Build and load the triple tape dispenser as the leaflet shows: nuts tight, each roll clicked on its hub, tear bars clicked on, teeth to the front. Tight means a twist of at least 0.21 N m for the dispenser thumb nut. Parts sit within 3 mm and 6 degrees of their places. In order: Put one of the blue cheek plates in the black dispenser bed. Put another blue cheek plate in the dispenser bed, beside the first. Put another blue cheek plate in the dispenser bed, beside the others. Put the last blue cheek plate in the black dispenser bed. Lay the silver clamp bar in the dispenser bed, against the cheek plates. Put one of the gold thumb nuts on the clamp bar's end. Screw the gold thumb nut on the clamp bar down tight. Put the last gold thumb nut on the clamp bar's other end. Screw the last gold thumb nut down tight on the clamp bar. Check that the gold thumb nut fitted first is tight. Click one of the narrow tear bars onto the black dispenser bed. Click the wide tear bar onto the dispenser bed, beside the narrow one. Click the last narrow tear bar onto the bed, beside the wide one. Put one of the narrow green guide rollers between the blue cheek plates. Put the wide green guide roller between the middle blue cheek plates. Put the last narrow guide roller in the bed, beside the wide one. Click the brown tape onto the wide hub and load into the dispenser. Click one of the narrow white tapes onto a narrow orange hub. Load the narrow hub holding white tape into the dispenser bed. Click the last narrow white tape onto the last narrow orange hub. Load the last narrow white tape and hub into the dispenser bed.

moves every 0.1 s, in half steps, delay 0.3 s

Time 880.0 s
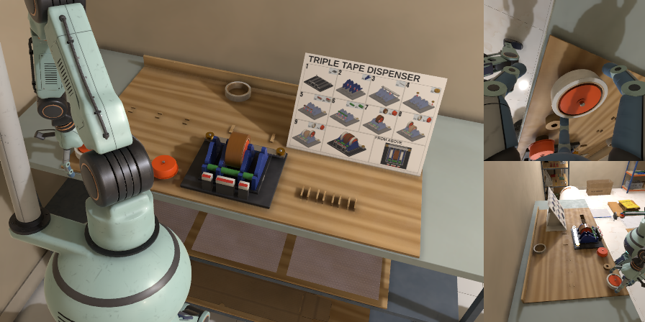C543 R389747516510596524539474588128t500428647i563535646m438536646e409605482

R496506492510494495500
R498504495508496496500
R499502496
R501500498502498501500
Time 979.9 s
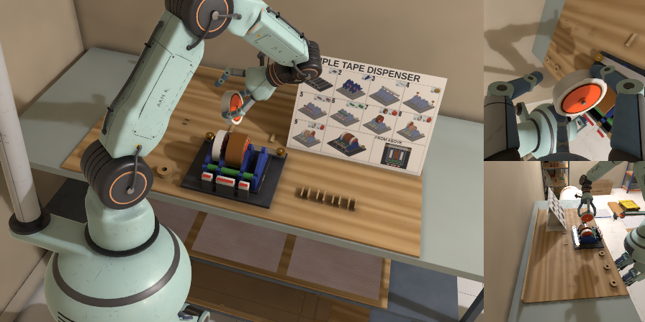C543 R499691517426562525557578475089t500454647i551522647m449523647e484601465

R548512478511496518500
R539516484509496518500
R534522488507496515500
R523528489503498510500
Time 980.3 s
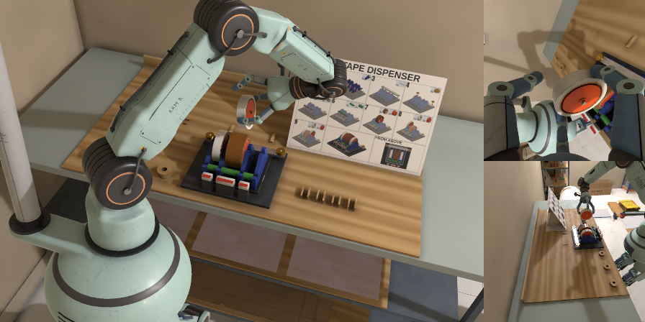C543 R509692512417549526546587484089t500454647i551522647m449523647e497611465

R513532492
R506540494
R503546497
R501538498
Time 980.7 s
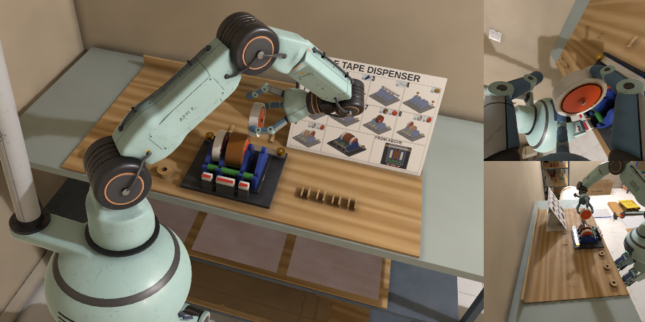C543 R517696509411538526537592489089t500454647i551522647m449523647e507621466

R500526500
R500512500
hold
hold
